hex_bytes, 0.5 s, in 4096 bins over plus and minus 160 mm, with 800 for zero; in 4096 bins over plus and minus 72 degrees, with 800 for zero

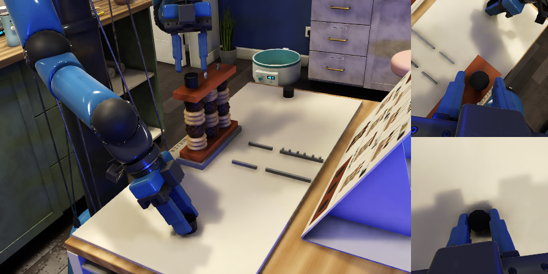R -74 530 618, 45 88 -13, -27 0 -96, 30. L -53 328 862, 0 88 -47, -100 0 1, 41. Base. Camera 559, -4 50 86, 100 7 0

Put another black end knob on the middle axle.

80E8017E4800800800FF586180172880080080090B800800800
